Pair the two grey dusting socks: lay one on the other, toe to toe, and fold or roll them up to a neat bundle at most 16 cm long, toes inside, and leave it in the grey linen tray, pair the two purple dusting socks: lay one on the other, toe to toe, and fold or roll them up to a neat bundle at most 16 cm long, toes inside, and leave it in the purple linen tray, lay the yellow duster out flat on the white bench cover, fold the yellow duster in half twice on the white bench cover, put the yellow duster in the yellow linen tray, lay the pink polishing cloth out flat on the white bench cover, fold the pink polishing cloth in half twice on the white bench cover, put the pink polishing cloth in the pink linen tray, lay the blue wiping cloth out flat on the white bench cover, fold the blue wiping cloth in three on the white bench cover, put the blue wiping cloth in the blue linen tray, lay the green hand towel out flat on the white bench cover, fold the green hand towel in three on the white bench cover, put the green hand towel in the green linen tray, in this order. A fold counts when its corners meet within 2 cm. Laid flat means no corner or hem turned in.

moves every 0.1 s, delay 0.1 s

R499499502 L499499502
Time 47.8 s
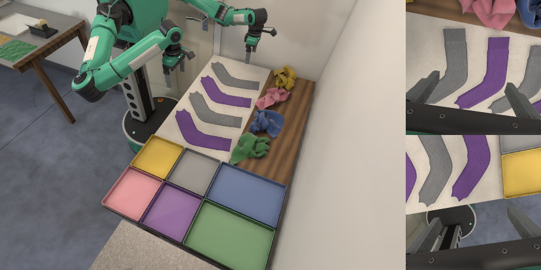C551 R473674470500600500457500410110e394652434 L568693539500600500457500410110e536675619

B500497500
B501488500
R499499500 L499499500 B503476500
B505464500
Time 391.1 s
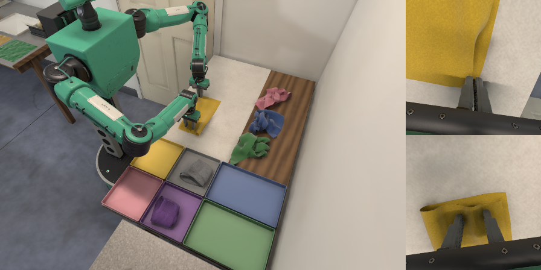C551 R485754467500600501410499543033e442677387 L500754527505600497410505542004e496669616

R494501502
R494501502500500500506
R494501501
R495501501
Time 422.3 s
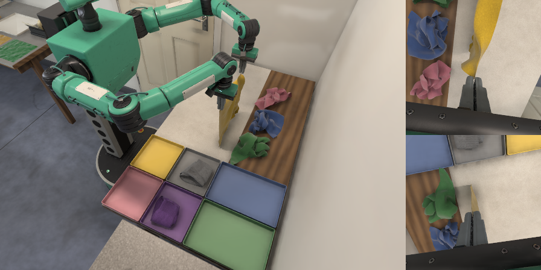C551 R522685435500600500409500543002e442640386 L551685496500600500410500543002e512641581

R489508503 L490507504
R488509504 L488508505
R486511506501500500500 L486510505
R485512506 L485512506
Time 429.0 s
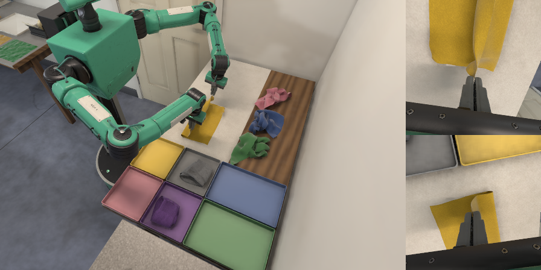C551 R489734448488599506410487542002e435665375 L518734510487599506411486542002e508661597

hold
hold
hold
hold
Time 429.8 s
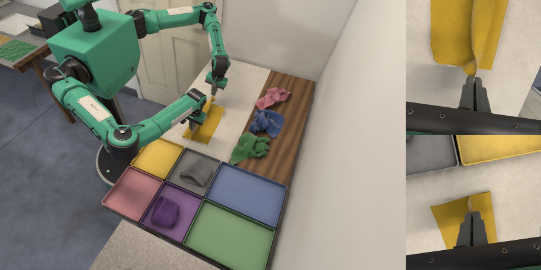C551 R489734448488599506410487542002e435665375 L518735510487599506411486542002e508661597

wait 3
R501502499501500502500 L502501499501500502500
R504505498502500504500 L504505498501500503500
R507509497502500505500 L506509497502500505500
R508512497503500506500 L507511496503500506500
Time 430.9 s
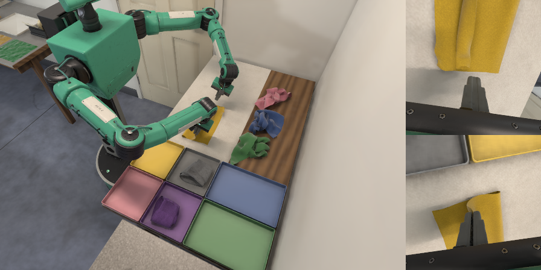C551 R495742446474596513413471541002e438670380 L524742508474596512414471541000e511665588

R510514496503500507500 L508513495503500507500
R509512496503500506500 L508512496503500506500
R506509497502500505500 L506509497503500505500
R504507498502500504500 L504507497502500504500
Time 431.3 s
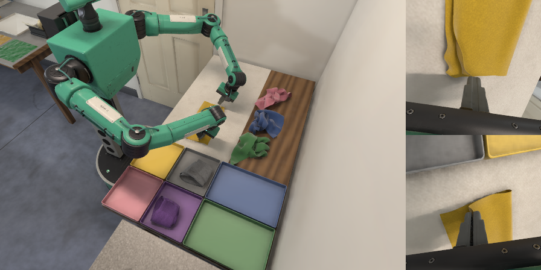C551 R499748444465592517417461539002e441676385 L528748506464592517417460539000e513669580

hold
R500500499
hold
hold
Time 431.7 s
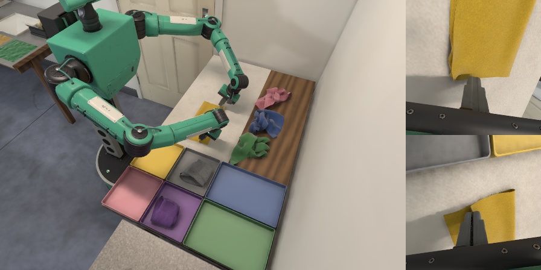C551 R500750444462591518418458538002e442677388 L528749505461590518418457539000e513671577

hold
hold
hold
L500499500
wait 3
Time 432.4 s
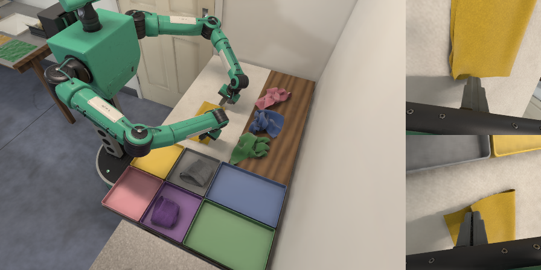C551 R500750444462591518418458539002e442677388 L529749506461590518418457539000e513671577

R501499500
R504499500
R505500500
R505500500500500500515
R503499499500500500509
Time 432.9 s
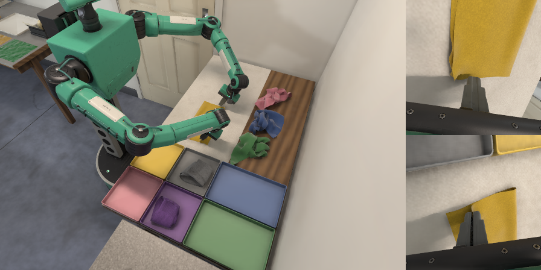C551 R502750444462591518418458539002e443678389 L529749506461590518418457539000e513671577

R502498497500500500518
R502498497
R502498498500500500514
R502498499
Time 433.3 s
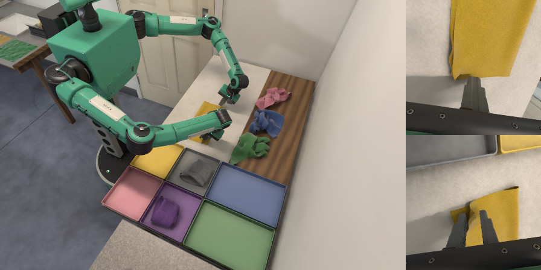C551 R504750443462591518418458539022e444678390 L529749506461590518418457539000e513671577

R502498499500500500511
R502498498
R502497498500500499500 L499498500500500499508
R503494498499500497500 L500495499499500497500
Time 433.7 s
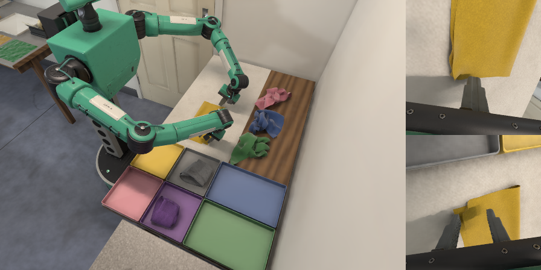C551 R505749442462591518418458539044e445677391 L529749506461590518418457539000e513671577

R504489498497500494500 L501492499498500495506e500492503
R503484499496500492500 L501488498497500493500
R501480502496500491500 L500486497496500491507
R498481504496500490500 L499485497495500490500
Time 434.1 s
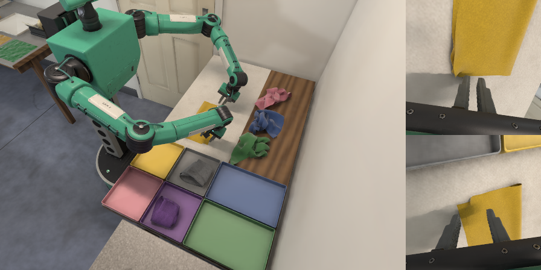C551 R507745442468594515415465540044e444673389 L530747505467593516416464540012e513668579

R497481506495500489500 L498483497494500489506
R494482508495500489500 L496482497494500488500
R491483510495500489500 L495482497495500488507
R490485511495500490500 L494484498495500490500
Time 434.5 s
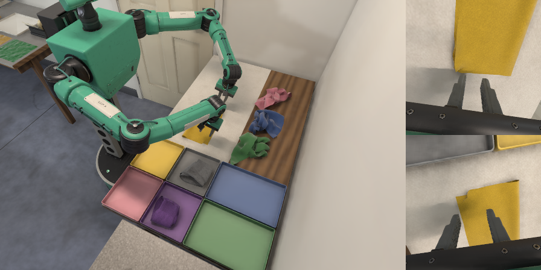C551 R506738444483598508411481542044e442667384 L529740504483598508411481542025e512664586

R491487510496500491500 L494486497495500491506
R491489510497500492500 L495488498496500492500
R492492508497500493500 L495491498497500494500
R494495504 L496495499
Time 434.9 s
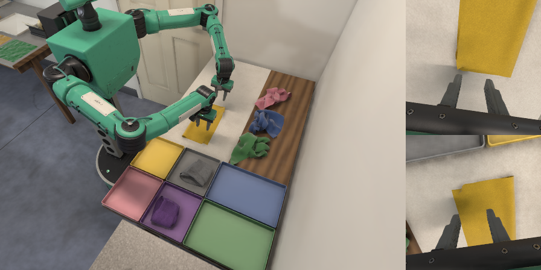C551 R503732449497600502410496542044e440662381 L527735503496600501410496543038e510661592

hold
R499499500 L499499499500500499500
hold
hold
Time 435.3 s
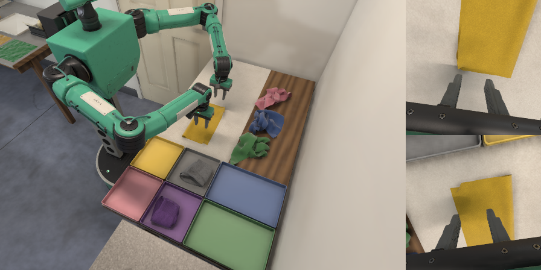C551 R502731450500600501409500542044e440661381 L527734503500600500410500543038e510661593

R498502498500503500505
R499505496500507500503
R500508494500510500500
R501509493500512499500
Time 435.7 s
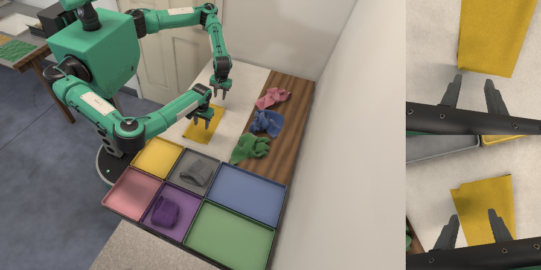C551 R502733449500600501412500548047e440662381 L527734503500600500410500543038e510661593

R501511493500514499500
R501513492500515500503
R501514492500516500500
R502514492500517500504
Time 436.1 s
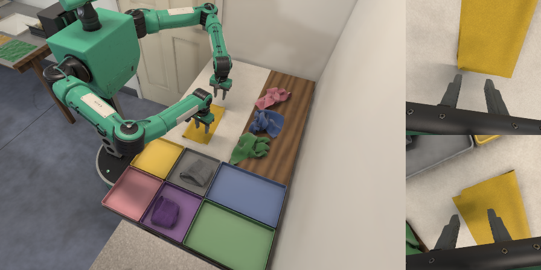C551 R502737447500600501422500563048e439664380 L527734503500600500410500543038e510661593

R502515492500518500500
R502515491500518500500
R502513492500517499500
R501512492500516499500
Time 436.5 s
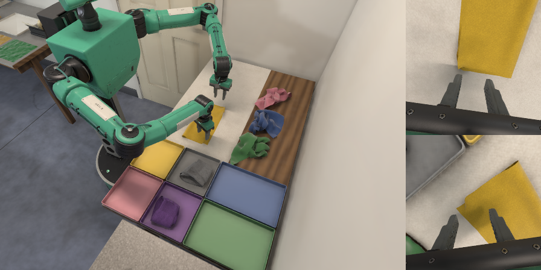C551 R504744443500600500441500580052e438668380 L527734503500600500410500543038e510661593

R501511493500514500500
R501510493500512500504
R501508494500511500500
R501507495500509500500
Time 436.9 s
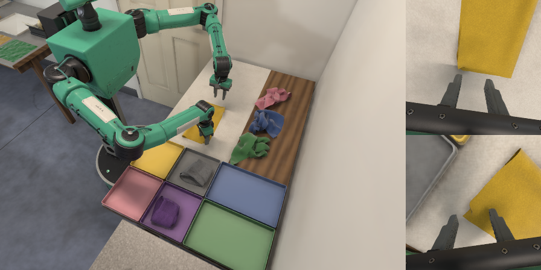C551 R505750440500600500461500592056e437672379 L527734503500600500410500543038e510661593

hold
hold
hold
hold
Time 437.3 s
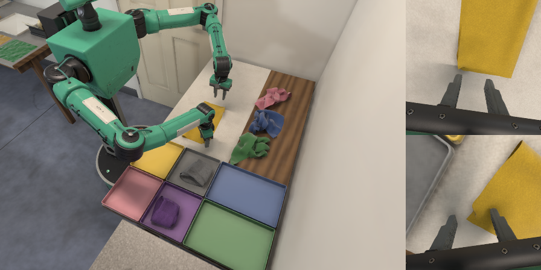C551 R505751439500600500466500594056e437673379 L527734503500600500410500543038e510661593

hold
R499502500500500500504
R498505500
R498507500
R498506500500500499492
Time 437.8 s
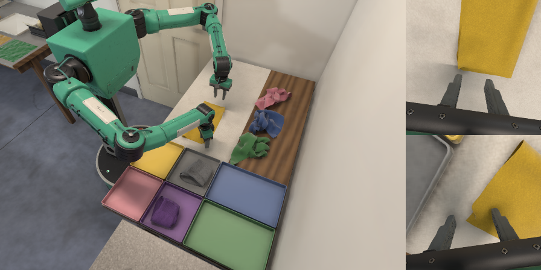C551 R505753439500600500466500594060e437673380 L527734503500600500410500543038e510661593

R499504499
R499501497500500500493
R500500496
R500499496500500500493
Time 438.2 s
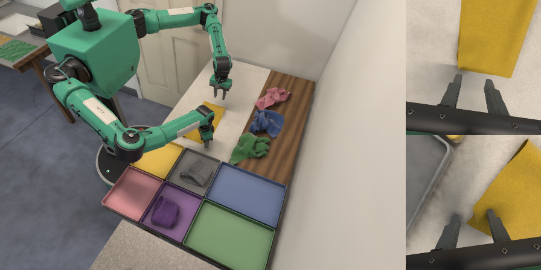C551 R505754439500600500466500594045e437674380 L527734503500600500410500543038e510661593

R500499496
R500499496500500500493
R500499496
R500499496500500500493
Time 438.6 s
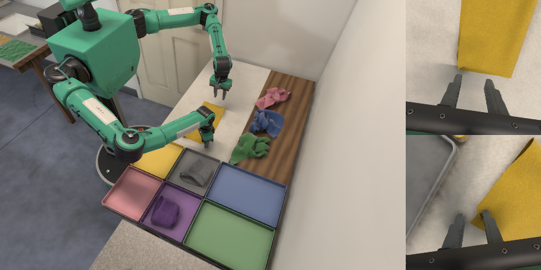C551 R506754437500600500466500594031e436674379 L527734503500600500410500543038e510661593

R500499496
R500500496500500500493
R501499496
R501499496500500500494
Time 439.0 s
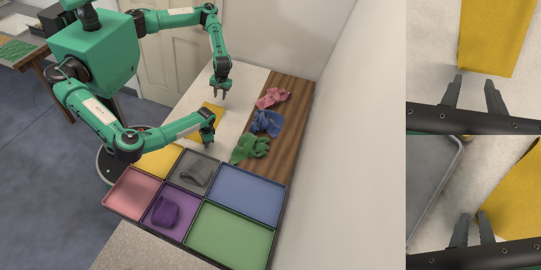C551 R506754435500600500466500594017e436674379 L527734503500600500410500543038e510661593

R500499496
R500499496
R499497498
R499494500500500499507
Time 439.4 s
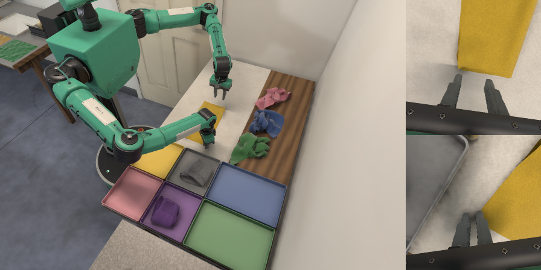C551 R507754434500600500466500594011e436674379 L527734503500600500410500543038e510661593

R499492500
R500491500500500500516e503493501
R500491500 Le501497498
R500491500500500500516
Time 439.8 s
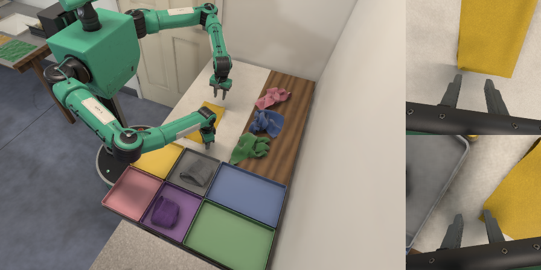C551 R507751434500600500466500594034e436671378 L527734503500600500410500543038e510660593

R498492500
R498494500
R499496500
hold
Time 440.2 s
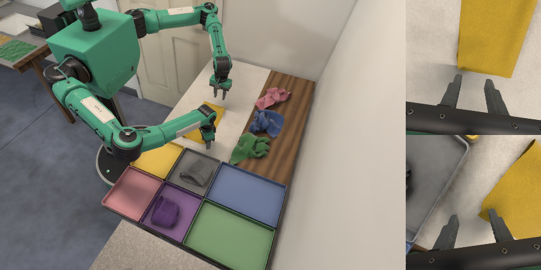C551 R507749434500600500466500594050e436670378 L527734503500600500410500543038e510660593

hold
R498499500500496500503
R498499501500491500500
R498498502500489500496
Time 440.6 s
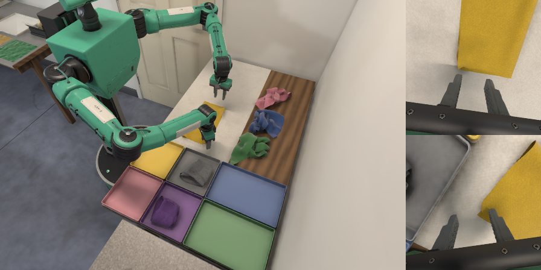C551 R507749434500600500460500592053e436670378 L527734503500600500410500543038e510660593

R498498502500489500493
R498499502500488500500
R497499503500486500500
R497499503500484499500
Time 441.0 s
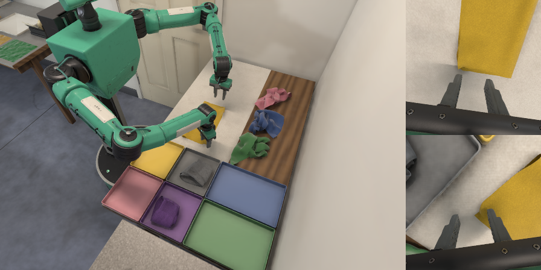C551 R506748435500600500447500585046e436670378 L527734503500600500410500543038e510660593

R498499503500484499500
R498500503500483500500
R497500504500482500497
R497500504500482500507
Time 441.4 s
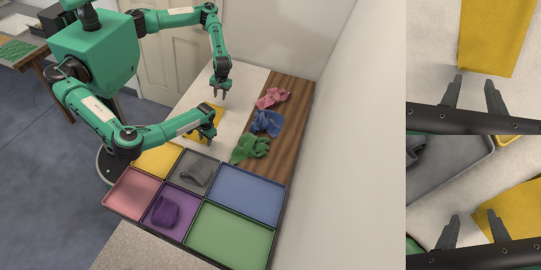C551 R506749437500600500426500567045e437669378 L527734503500600500410500543038e510660593

R497500504500481500500
R497501504500481500500
R498501504500480500500
R498501504500480500500
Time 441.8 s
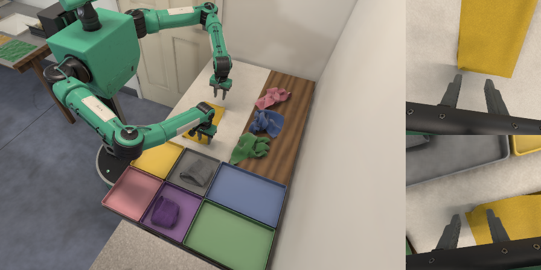C551 R505749439500600500410500544043e437669379 L527734503500600500410500543038e510660593

R497501504500481500496
R497501503500481500500
R497501503500481500500
R497501503500482500500
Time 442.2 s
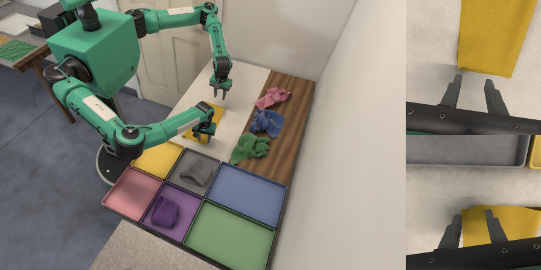C551 R504750440500600500401500517039e438669380 L527734503500600500410500543038e510660593

R497501503500483500500
R498501503501483500500
R498501503501483500497
R498501503500485500507
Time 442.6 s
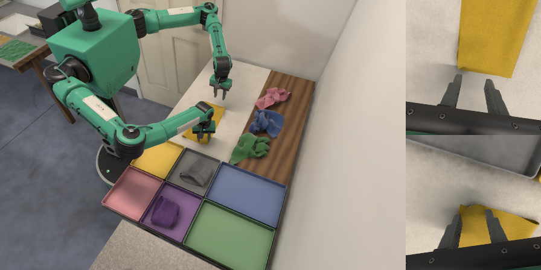C551 R504751441500600501400500495039e438669380 L527734503500600500410500543038e510660593

R498501503500487500500
R498500502500488500500
R498500501500489500500
R498500501500490500500
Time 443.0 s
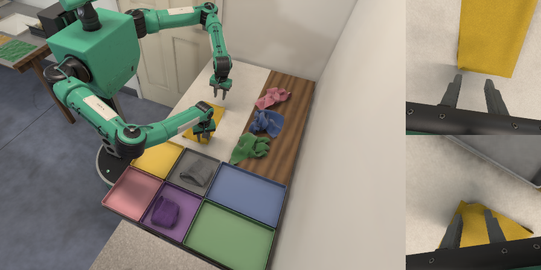C551 R504751442500600501403500475036e439670381 L527734503500600500410500543038e510660593

R498501501500492499503
R498502501500495499500
R499503500500498500495
R499503500
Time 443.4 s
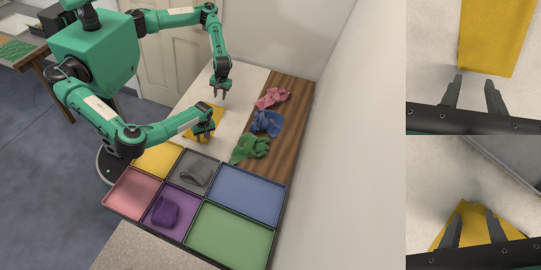C551 R503752443500600501406500466039e439670381 L527734503500600500410500543038e510660593

R499502500
R499501499
hold
hold
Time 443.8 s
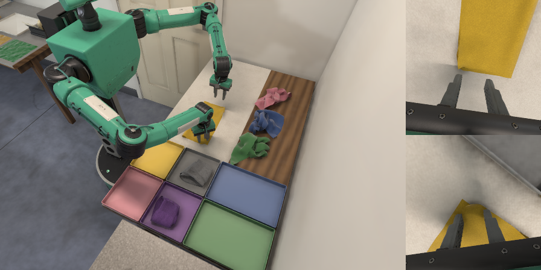C551 R503753443500600501406500466034e439671381 L527734503500600500410500543038e510660593

R499499500
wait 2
R499500500
R499502500
R499503499
R499503499
hold
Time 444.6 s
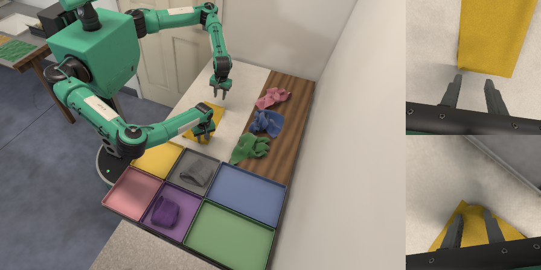C551 R504754443500600501406500466034e439671381 L527734503500600500410500543038e510660593

R499501500500500500497
R499502499
hold
hold
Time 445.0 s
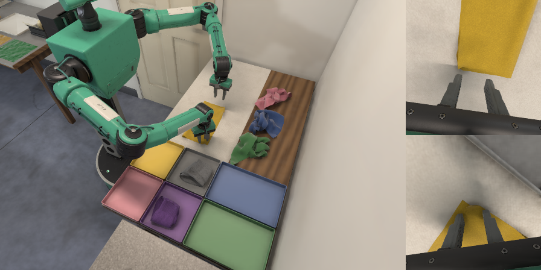C551 R504754443500600501406500466031e439671381 L527734503500600500410500543038e510660593

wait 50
R498502499500500500497
hold
hold
hold
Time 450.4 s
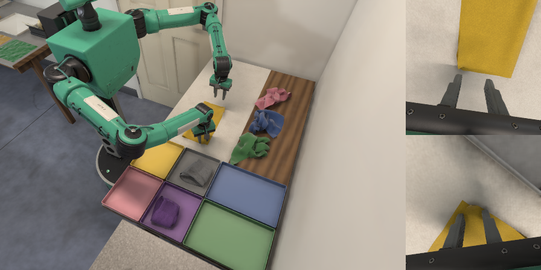C551 R504754443500600501406500466029e439671381 L527734503500600500410500543038e510660593

R499502500500501500497
R499502500500501500496
R498502499500500500500
R498502499
hold
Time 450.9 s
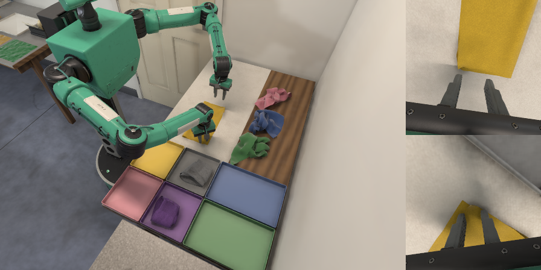C551 R504754443500600501406500466025e439671381 L527734503500600500410500543038e510660593

R498502499500500500497
R498502499500500500509
R499502500500500500490
R499502500500500500490
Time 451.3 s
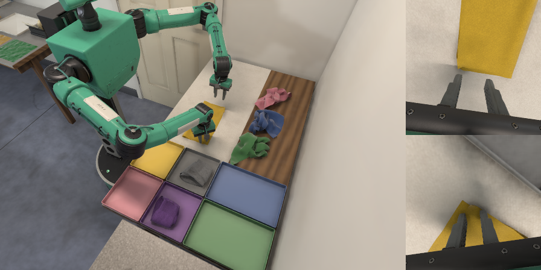C551 R504754443500600501406500466024e439671381 L527734503500600500410500543038e510660593

R498502499500500500506
R498502499
hold
hold
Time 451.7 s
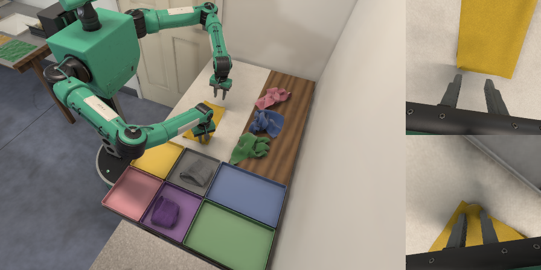C551 R504754443500600501406500466022e439671381 L527734503500600500410500543038e510660593

R498502500500500500497
hold
hold
hold
R499502500500500500497
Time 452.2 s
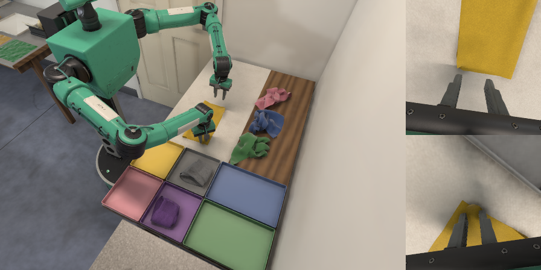C551 R504754443500600501406500466019e439671381 L527734503500600500410500543038e510660593

R499502500500500500496
hold
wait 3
R498502499500500500497
hold
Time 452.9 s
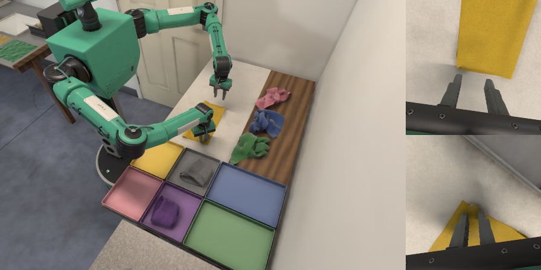C551 R504754443500600501406500466013e439671381 L527734503500600500410500543038e510660593

hold
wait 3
R498502500500500500504
hold
R498502500500500500497
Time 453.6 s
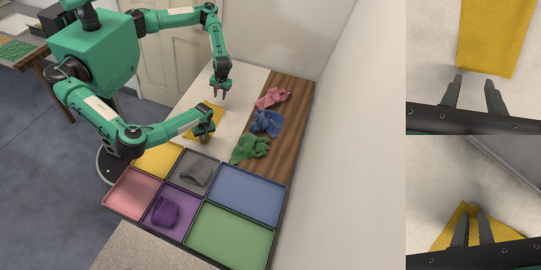C551 R504754443500600501406500466017e439671381 L527734503500600500410500543038e510660593

hold
hold
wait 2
R499502499500500500506 L500502500500503500500
R499502499500500500512 L501505499500507500503
